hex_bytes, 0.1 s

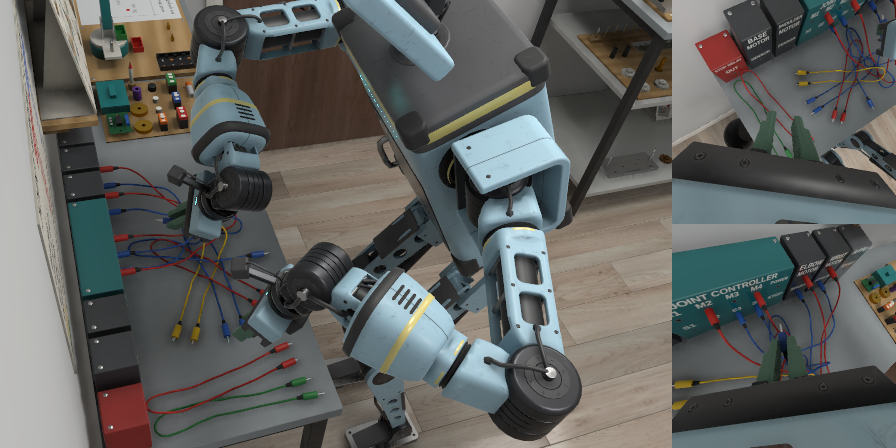R -168 985 912, -60 74 31, 0 -38 92, 11. L -20 929 652, -45 87 19, 39 0 92, 23. Base. Camera 1110, 9 72 69, 99 -13 0

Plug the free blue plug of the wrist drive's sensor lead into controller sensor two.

8716E07B784787E6E9FFF800800800800800800CAD800800800
